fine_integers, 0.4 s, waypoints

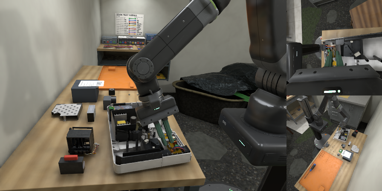R 457 117 55, -38 24 -89, 92 18 -34, 10. Camera 566 523 379, -7 -91 -41, -100 6 5
45678,11667,5467,-17663,-20196,990,995

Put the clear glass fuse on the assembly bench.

45582,11536,5042,-17219,-19304,-82,998
